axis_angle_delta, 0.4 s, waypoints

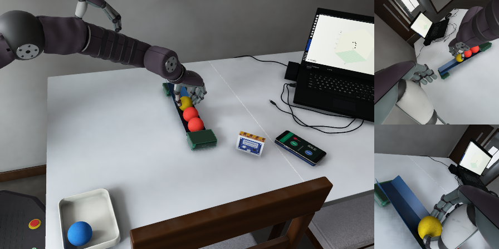R 838 25 61, 8 14 -99, 94 33 12, 35, tips 15 13 140, 21 63 141, 4 63 141, -12 56 136, -27 59 121. L 561 155 270, 0 0 -100, -100 0 0, 114, tips 15 24 137, 21 -109 141, 4 -109 141, -13 -110 136, -28 -111 118. Camera 512 -833 689, 28 72 -63, 95 -32 6

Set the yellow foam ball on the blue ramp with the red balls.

right position: -0.1 -0.1 0.4; gripper: 6.3; thumb: 0.0 -1.0 -0.1; index: 0.0 1.8 -0.1; middle: 0.0 1.8 0.0; ring: 0.0 2.5 0.0; little: 0.0 2.2 0.1
left position: 0.0 0.0 0.0; rotation: 0.51 -0.86 0.01 0.1
